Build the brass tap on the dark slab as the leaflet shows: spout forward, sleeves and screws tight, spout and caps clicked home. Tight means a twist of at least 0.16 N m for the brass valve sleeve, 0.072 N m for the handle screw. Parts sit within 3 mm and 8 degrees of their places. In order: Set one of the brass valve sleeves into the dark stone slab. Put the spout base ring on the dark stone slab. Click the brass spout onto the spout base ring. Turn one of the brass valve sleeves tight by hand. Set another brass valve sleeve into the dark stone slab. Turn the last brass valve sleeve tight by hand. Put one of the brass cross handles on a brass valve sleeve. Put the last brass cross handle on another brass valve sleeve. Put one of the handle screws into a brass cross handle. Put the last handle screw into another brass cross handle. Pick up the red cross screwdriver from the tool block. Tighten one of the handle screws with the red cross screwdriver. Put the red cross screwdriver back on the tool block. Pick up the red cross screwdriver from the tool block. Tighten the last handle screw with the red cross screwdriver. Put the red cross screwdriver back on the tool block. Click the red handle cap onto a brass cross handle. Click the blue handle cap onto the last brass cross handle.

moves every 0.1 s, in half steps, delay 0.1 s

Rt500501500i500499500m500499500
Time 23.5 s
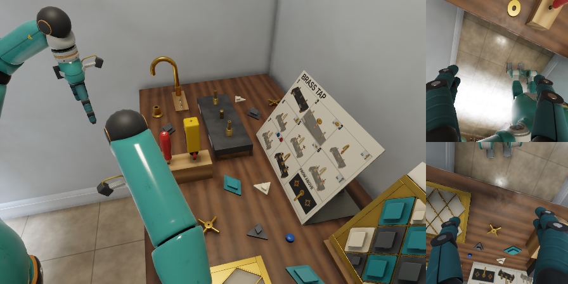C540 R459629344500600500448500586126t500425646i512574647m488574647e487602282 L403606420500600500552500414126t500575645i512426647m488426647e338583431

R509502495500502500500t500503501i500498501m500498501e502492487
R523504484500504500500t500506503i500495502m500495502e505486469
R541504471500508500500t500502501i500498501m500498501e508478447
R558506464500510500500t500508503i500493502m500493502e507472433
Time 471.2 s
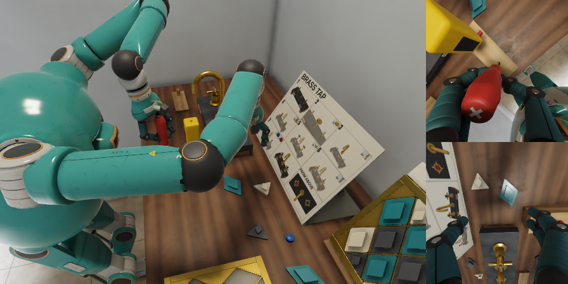C540 R520633403500600500402500478104t500439646i512560647m488560647e490585336 L457626406519598501442512420000t500506641i512481646m488499641e453554478

L498498501
L500496500
L502494499t500483491i500526490m500505498
hold
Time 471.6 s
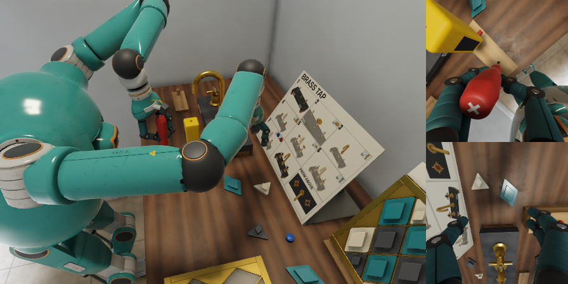C540 R520633403500600500402500478104t500439646i512560647m488560647e490585336 L457625406518598501441511420000t500506641i512481647m488499641e453554479

L499498498
Li500527488m500506497
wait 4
L502500499
hold
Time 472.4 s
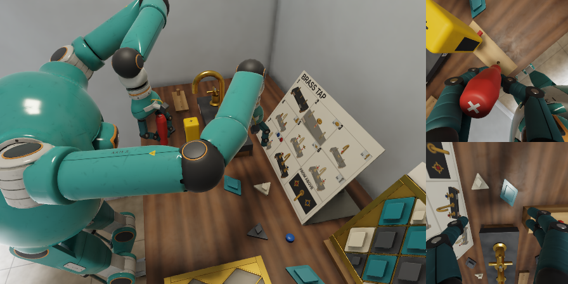C540 R520633403500600500402500478104t500439646i512560647m488560647e490585336 L457624406518598501441511420000t500506642i512480648m488499641e453554478

hold
hold
L502500499
hold
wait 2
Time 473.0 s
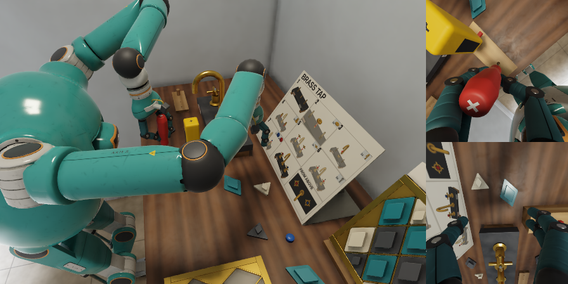C540 R520633403500600500402500478104t500439646i512560647m488560647e490585336 L457624405518598501441511420000t500506642i512480648m488499641e453554478

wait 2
L501500502
hold
L501498502
hold
L500496500
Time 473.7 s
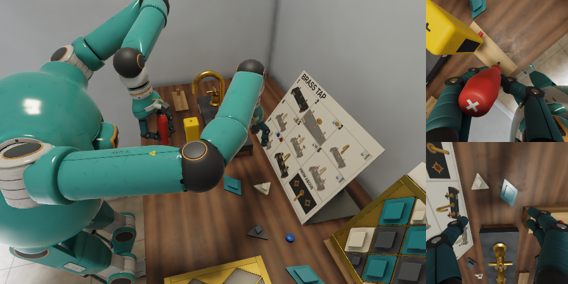C540 R520634403500600500402500478104t500439646i512560647m488560647e490585336 L457624406518598501441511420000t500506642i512480648m488499641e453554479

hold
L500498500
L500498500
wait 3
L500498500
L503498501
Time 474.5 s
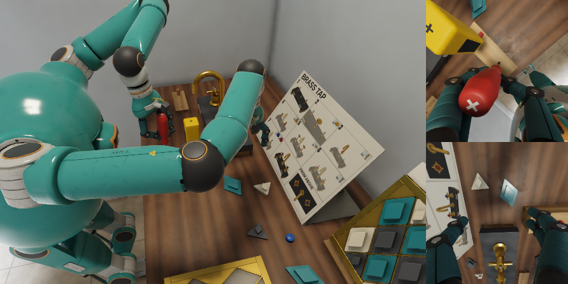C540 R520634403500600500402500478104t500439646i512560647m488560647e490585336 L457624406518598501441511420000t500506642i512480648m488499641e452554479

hold
L503500501
hold
L502502499
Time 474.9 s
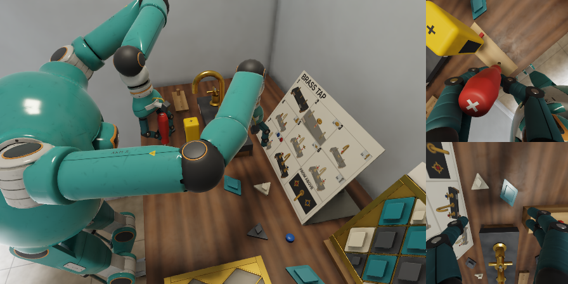C540 R520634403500600500402500478104t500439646i512560647m488560647e490585336 L458623406518598501441511420000t500506642i512480648m488499641e452554479

L500504500
L500504500
L500504500
L500504500i500528488
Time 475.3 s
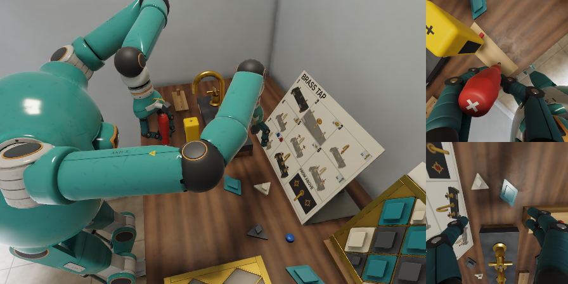C540 R520634403500600500402500478104t500439646i512560647m488560647e490585336 L458624406518598501441511420000t500506642i512480648m488499641e453554479

L498506501
L500508500
L502508499
L502506499
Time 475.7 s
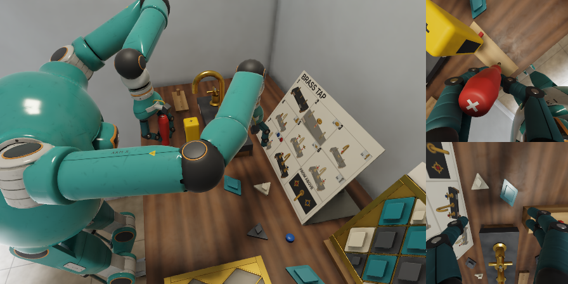C540 R520634403500600500402500478104t500439646i512560647m488560647e490585336 L458626406518598501441511420000t500506642i512481648m488499641e453555479

hold
L499502498
hold
L500500500
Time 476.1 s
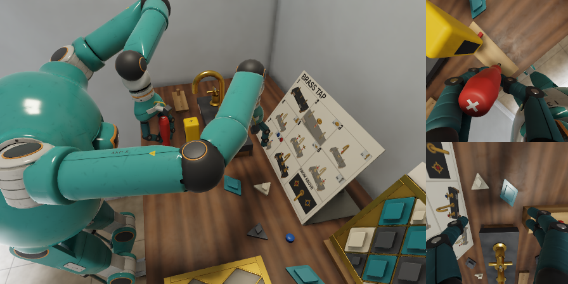C540 R520634403500600500402500478104t500439646i512560647m488560647e490585336 L458626406518598501441511420000t500506642i512481648m488499641e453555478

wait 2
L500502500
L500508500
L500512500
L502514499
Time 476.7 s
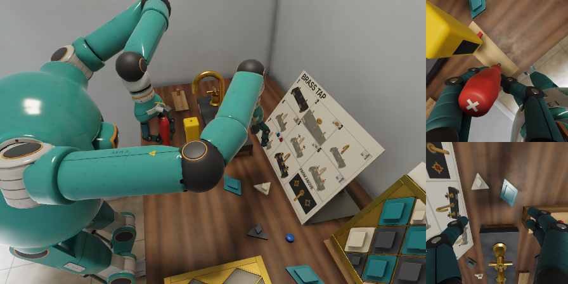C540 R520634403500600500402500478104t500439646i512560647m488560647e490585336 L458628406517598501441511420000t500506642i512481648m488499641e454556478

L500516500
L499518503
L498518501
L497518499
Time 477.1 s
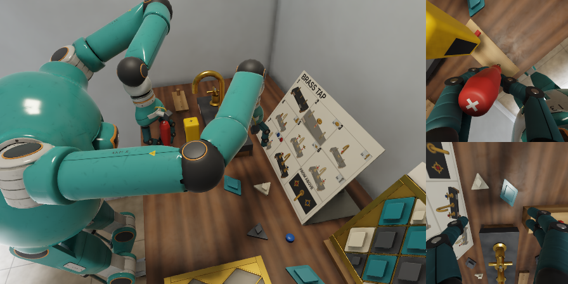C540 R520634403500600500402500478104t500439646i512560647m488560647e490585336 L458631406518598501441511420000t500506642i512481648m488499641e455558478

L497516499
L500516500e502502496
L500516500
L498516501
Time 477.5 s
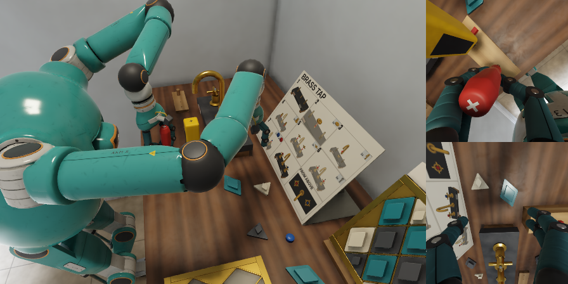C540 R520633403500600500402500478104t500439646i512560647m488560647e490585336 L458635406518598501441511420000t500506642i512481648m488499641e456559477

L498518501
L500516500
L500514500
L502510499
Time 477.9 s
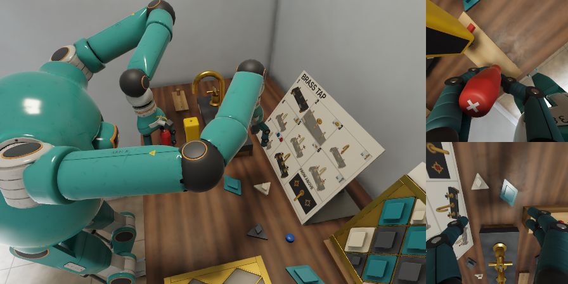C540 R520634403500600500402500478104t500439646i512560647m488560647e490585336 L458639406518598501441511420000t500506642i512481648m488499641e457562477

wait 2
L500500500
hold
Lt500488494i500522492m500504498
Lt500496498i500508498m500501499
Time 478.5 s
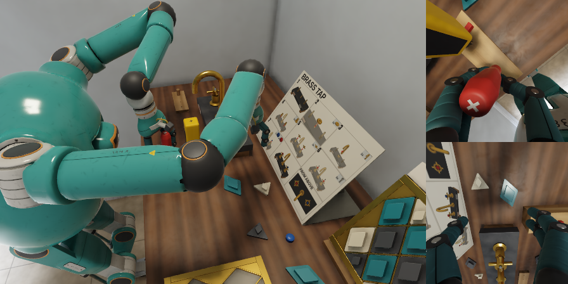C540 R520634403500600500402500478104t500439646i512560647m488560647e490585336 L458640406518598501441511420000t500506642i512481648m488499641e457562477

Lt500501500i500499500m500499500
Lt500502500i500498500m500498500
Lt500503500i500497499m500497500
Lt500504500i500497499m500496500
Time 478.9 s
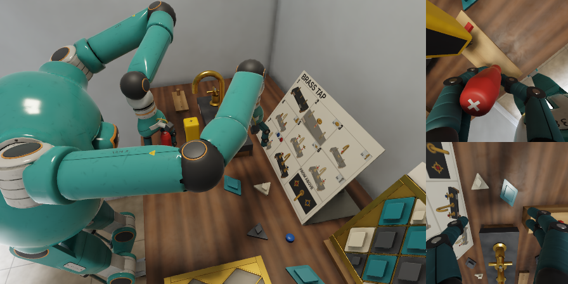C540 R520634403500600500402500478104t500439646i512560647m488560647e490585336 L458640406518598501441511420005t500509642i512478648m488497641e457562477

Lt500516502i500489499m500482504
Lt500525502i500486499m500474504
Lt500520502i500491499m500476504
Lt500511501i500497499
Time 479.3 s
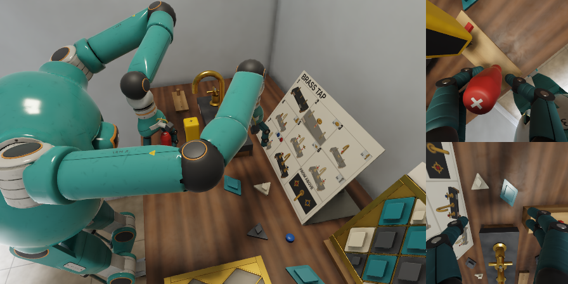C540 R520634403500600500402500478104t500439646i512560647m488560647e490585336 L458640406518598501441511420043t500530644i512466647m488475645e457562477

Li500501500m500492501
Lt500501501
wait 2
L500498500501498502500
L500494500499496503500
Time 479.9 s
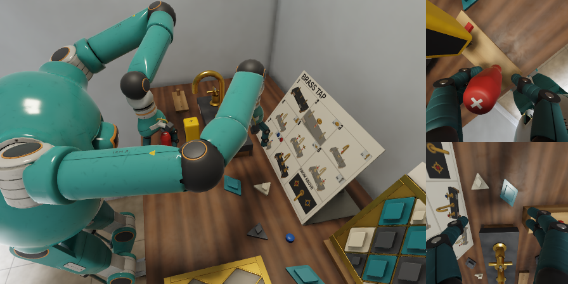C540 R520634403500600500402500478104t500439646i512560647m488560647e490585336 L458640406517598501442511420049t500534645i512467647m488468646e457562477

L502490499499494505500
L503488501498492508500
L503486501499492510500
L503484501499490510500
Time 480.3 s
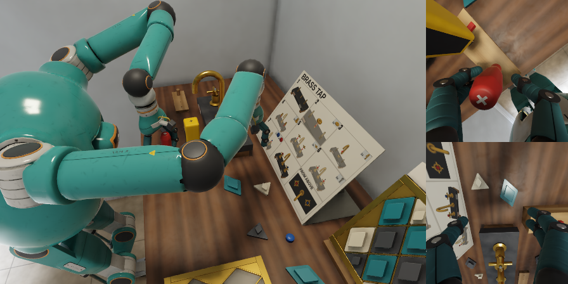C540 R520634403500600500402500478104t500439646i512560647m488560647e490585336 L458637406513599501445508417049t500534646i512467647m488468646e457562478

L504484500499490510500
L504484500498490513500
L503486501499490510500
L504486500498492508500
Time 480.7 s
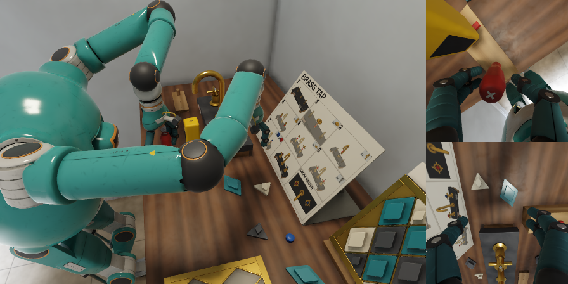C540 R520634403500600500402500478104t500439646i512560647m488560647e490585336 L458634406504600500451502413049t500534646i512467647m488468646e456562479

L504488500500494507500
L503494501501496506500
L502496499499498503500
hold
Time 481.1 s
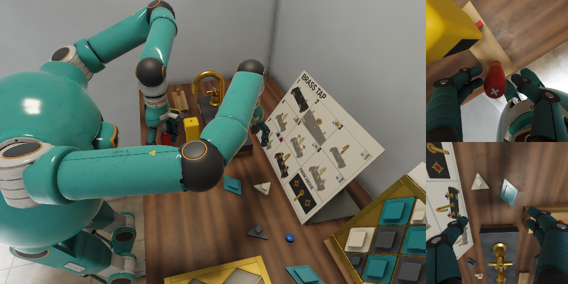C540 R520634403500600500402500478104t500439646i512560647m488560647e490585336 L459632406499600500455500411049t500534646i512467647m488468646e456562480

hold
hold
L501502502t500499500i500501500
Lt500492498i500506499m500505499
Lt500497500i500503500m500503500
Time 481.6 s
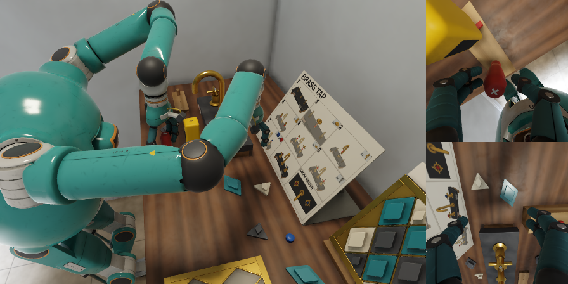C540 R520634403500600500402500478104t500439646i512560647m488560647e490585336 L459632406499600499455499411049t500533645i512467647m488468646e456562480

Lt500493499i500505499m500505500
Lt500485496i500512497m500512498
Lt500498500i500502500m500501500
Lt500505501i500498501m500498501
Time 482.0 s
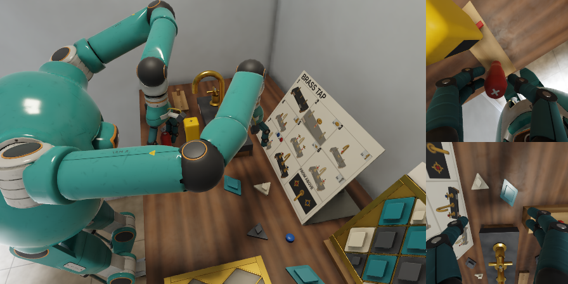C540 R520634403500600500402500478104t500439646i512560647m488560647e490585336 L459632406499600500455499411028t500521643i512476645m488476645e456562480

L503500501
Lt500505501
L501500502
L501500502
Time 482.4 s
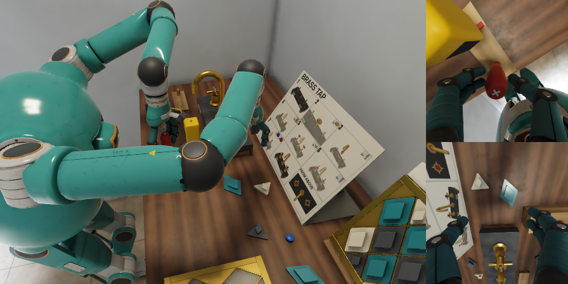C540 R520634403500600500402500478104t500439646i512560647m488560647e490585336 L460632406499600500455499411039t500529645i512472646m488472647e456562480

L501500502
hold
hold
Lt500497500i500504500m500504500
Lt500496500m500505500
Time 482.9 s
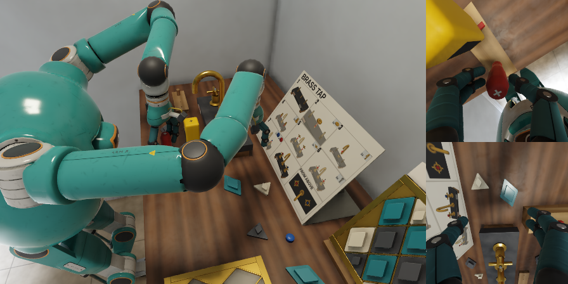C540 R520634403500600500402500478104t500439646i512560647m488560647e490585336 L460632406499600500455499411039t500529645i512473646m488473647e456562480

Lt500496500i500504500m500505500
Lt500496500i500504500m500505500
Lt500496500i500504500m500505500
Lt500496500i500504500m500505500
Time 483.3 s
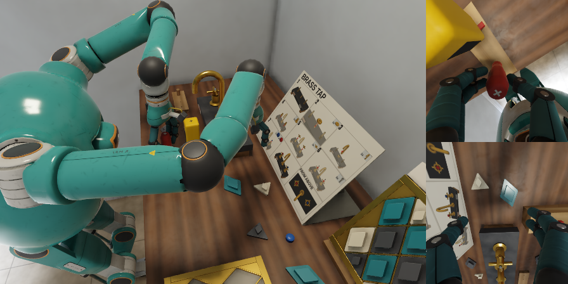C540 R520634403500600500402500478104t500439646i512560647m488560647e490585336 L460632406499600500455499411028t500524645i512478646m488479647e456562480

Lt500496500i500504500m500505500
Lt500501500i500504500m500505500
Li500504500m500505500
Li500499500m500505500
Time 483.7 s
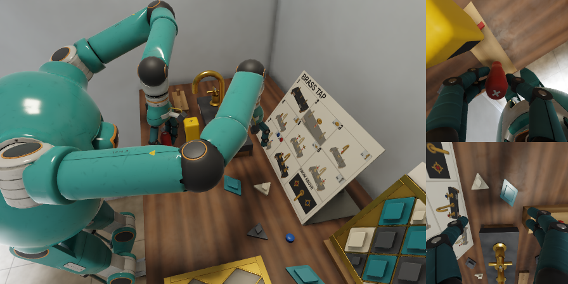C540 R520634403500600500402500478104t500439646i512560647m488560647e490585336 L460632406499600500455499411023t500523645i512481647m488484647e456562480

Lm500505500
Li500498500m500505500
Lt500493498i500507498m500505498
Lt500487496i500512497m500508496
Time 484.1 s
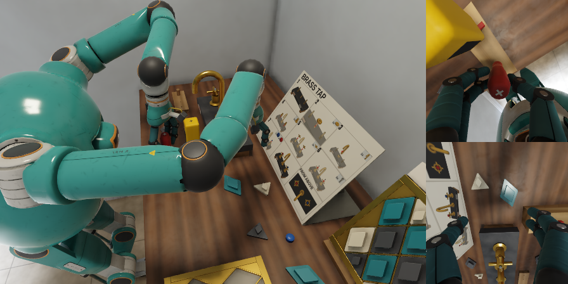C540 R520634403500600500402500478104t500439646i512560647m488560647e490585336 L460632406499600500455499411022t500523645i512481646m488488647e456562480

hold
L500498500t500485494i500511496m500510495
L498486501t500483493i500513495m500512494
L498470501m500511495
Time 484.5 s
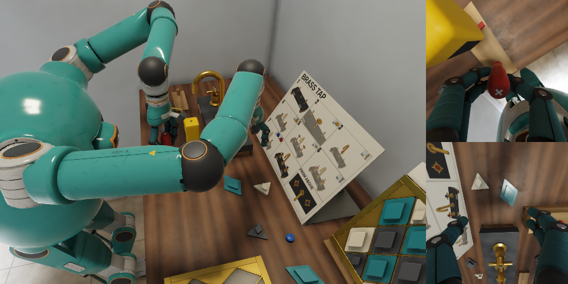C540 R520634403500600500402500478104t500439646i512560647m488560647e490585336 L460631406499600500455499411017t500520644i512483646m488490645e456562481

L501454497t500483494i500515495m500512495
Re501500502 L500444496e486466496
L502440499t500480492i500517494m500514494
L503440501t500478490i500519492m500516492
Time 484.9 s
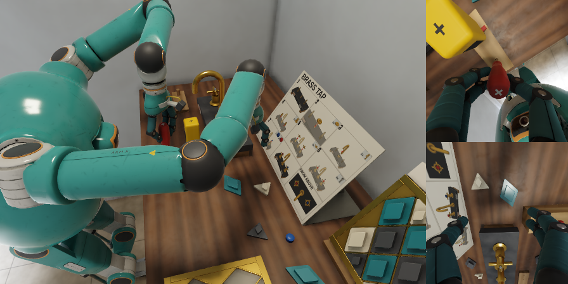C540 R520634403500600500402500478104t500439646i512560647m488560647e490585336 L460619406500600499455499411016t500520644i512483646m488490646e453556481

L503450501t500476489i500521491m500518492
L501460502
L501478502
hold
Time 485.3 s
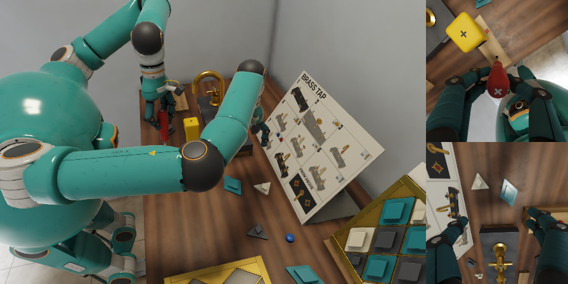C540 R520634403500600500402500478104t500439646i512560647m488560647e490585336 L460611406499600499455499411016t500520644i512483646m488490646e451552481

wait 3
L500502500
L500506500
L500508500
L500508500
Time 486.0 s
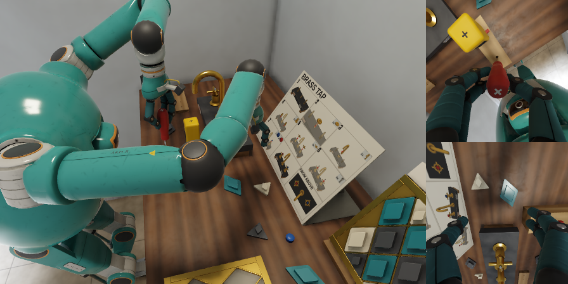C540 R520634403500600500402500478104t500439646i512560647m488560647e490585336 L460612406499600500455499411016t500520644i512483646m488491646e451553481

L499508498
L500510500
L501512502
L501510502
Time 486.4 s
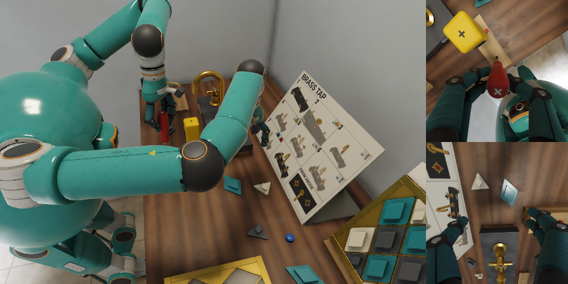C540 R520634403500600500402500478104t500439646i512560647m488560647e490585336 L460614406499600500455499411016t500520644i512483646m488491646e452554481

L503506501
L500504500
L500502500
hold
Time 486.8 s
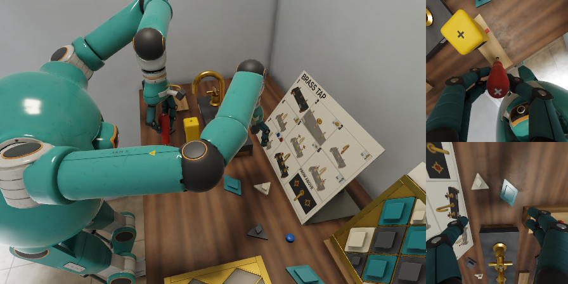C540 R520634403500600500402500478104t500439646i512560647m488560647e490585336 L460615406499600500455499411015t500520644i512483646m488491646e452555481

L500500500
Li500522490m500516492
hold
L500500500
L500504500
L502508499
L502514499
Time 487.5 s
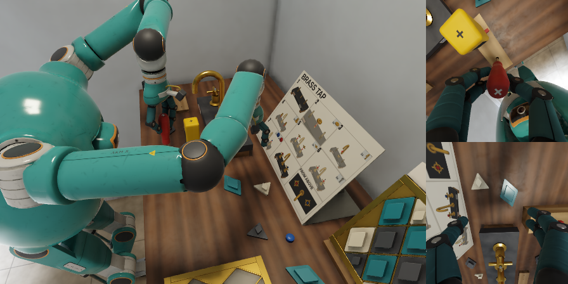C540 R520634403500600500402500478104t500439646i512560647m488560647e490585336 L460616406499600500455499411015t500520644i512484646m488490646e452555481

L502518499
L500520500
L499522503
L499522503
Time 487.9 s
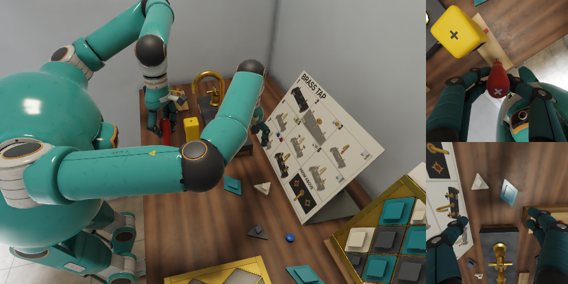C540 R520634403500600500402500478104t500439646i512560647m488560647e490585336 L460620406499600500455499411015t500520644i512484646m488491646e454557481

L498522501e502504499
L497524499
L499524498
L499522498
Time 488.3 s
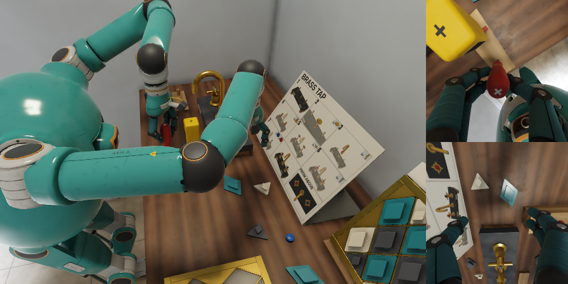C540 R520634403500600500402500478104t500439646i512560647m488560647e490585336 L460625406499600500455499411015t500520644i512484646m488491646e454559481

L498524501
L498522501
L498518501
L498516501
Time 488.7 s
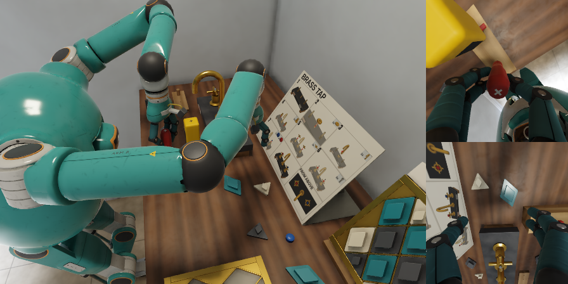C540 R520633403500600500402500478104t500439646i512560647m488560647e490585336 L460630406499600499455499411015t500520644i512484646m488491646e455561481

L500512500
L500506500
hold
hold
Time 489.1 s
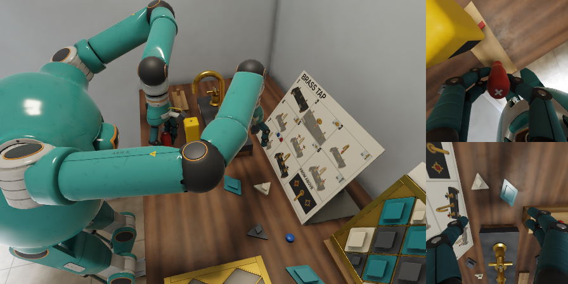C540 R520634403500600500402500478104t500439646i512560647m488560647e490585336 L460632406499600500455499411015t500520644i512484646m488491646e456562481

hold
L500500500t500487496i500512496m500508497
Lt500499500i500501500m500501500
Lt500501500i500499500m500499500
Lt500502500i500497500m500497500
Lt500503500i500496500m500496500
Lt500508500i500491500m500487500
Lt500511500i500491500m500483500
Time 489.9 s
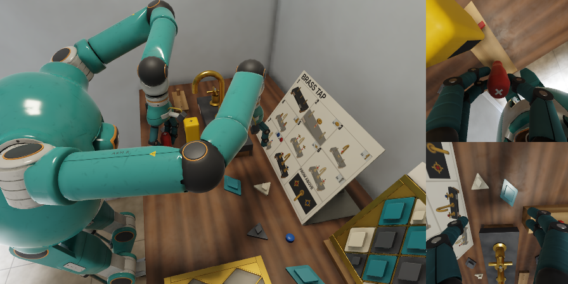C540 R520634403500600500402500478104t500439646i512560647m488560647e490585336 L460632406499600499455499411023t500524645i512480646m488487646e456562481

Lt500507500
Lt500501500
Li500498500
hold
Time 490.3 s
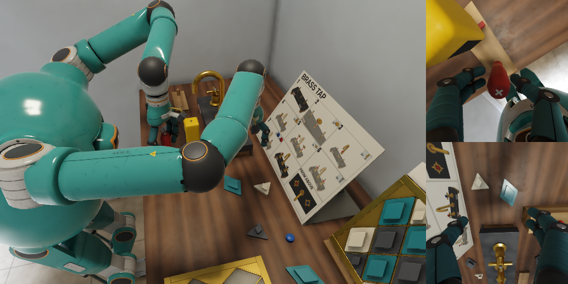C540 R520634403500600500402500478104t500439646i512560647m488560647e490585336 L460632406499600500455499411042t500531645i512472646m488471646e456562481

hold
L502500499
hold
L501500497503500501500
L501498497
L501498497501500502500t500497500i500503500m500502500
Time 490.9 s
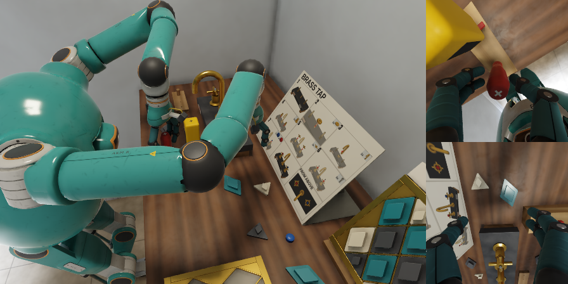C540 R520634403500600500402500478104t500439646i512560647m488560647e490585336 L460632406499600501455500411042t500530645i512471646m488471646e456562479

L501498497501500502500t500501500i500499500m500499500
L501498497t500497500i500502500m500502500
L502500496501500502500t500500501i500500501m500499500
L502500496i500500501m500501500
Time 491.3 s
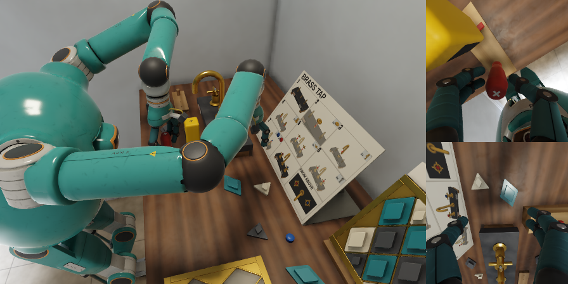C540 R520634403500600500402500478104t500439646i512560647m488560647e490585336 L460632405498600501455500411039t500528645i512472647m488472646e457562478

L501500497501500502500t500501500i500499500
L501500497503500501500
hold
hold
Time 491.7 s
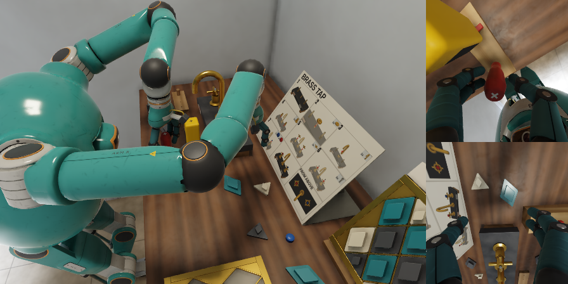C540 R520634403500600500402500478104t500439646i512560647m488560647e490585336 L460632405497600503455501411040t500529645i512472647m488472646e457562477

L500498500
hold
hold
Lt500496500i500504500m500503501
Lt500495500i500505500m500504501
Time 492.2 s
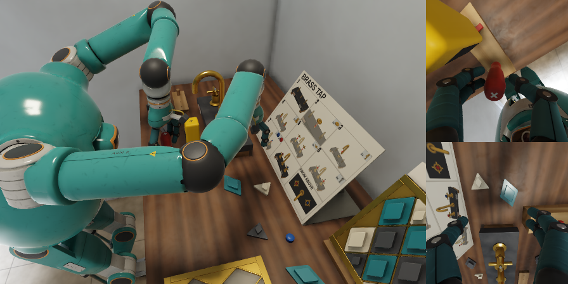C540 R520634403500600500402500478104t500439646i512560647m488560647e490585336 L460631405497600503455501411039t500529645i512472647m488472646e457562477

Lt500495500i500505500m500504500
Lt500495500i500505500m500505500
Lt500495500i500505500m500506500
Lt500495500i500505500
